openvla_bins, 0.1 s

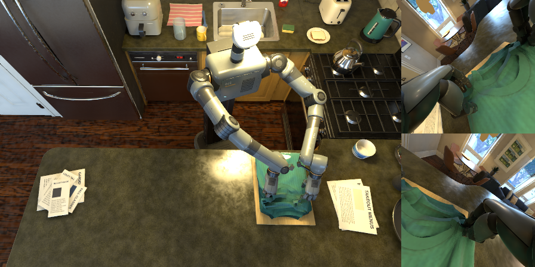R 378 324 1338, 0 51 86, -23 84 -50, 0, tips 16 38 124, 24 52 125, 6 51 125, -14 43 56. L 572 321 1343, 1 43 90, 9 -90 43, 39, tips 17 -19 124, 26 -75 125, 6 -74 125, -15 -74 121. Base. Camera 1459, -1 -46 -89

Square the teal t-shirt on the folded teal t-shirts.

128 128 128 128 128 128 0 128 128 128 128 128 128 128 128 128 128 128 128 128 128 128 128 128 128 111 128 128 128 128 128 128 128 128 128 128 128 128 128 128 128
